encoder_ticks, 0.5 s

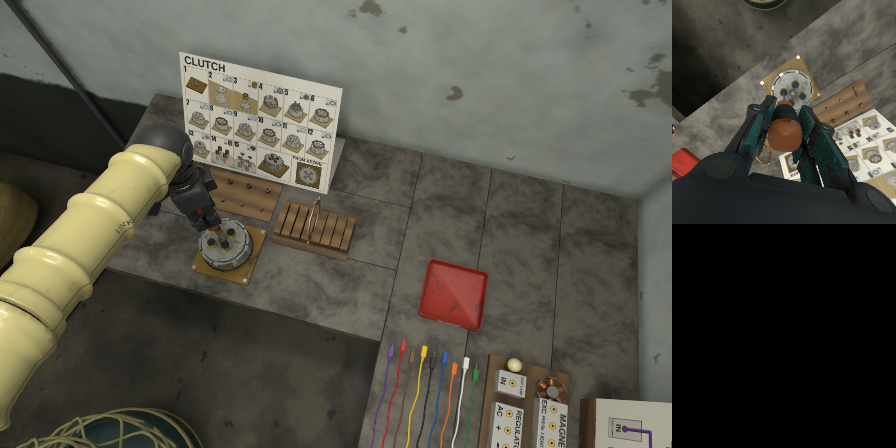R joints 154 8 13 90 -13 -66 55, 773 -180 279, 0 1 -100, 65 76 0, 31. Torso joints 480. Base. Camera 543 -581 1071, 37 17 -91, 41 -91 0
3795,2136,2194,3073,1899,1298,2669,31,480,0,0,2048

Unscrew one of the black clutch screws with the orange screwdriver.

3810,2020,2066,3082,2076,1324,3095,0,480,0,0,2048
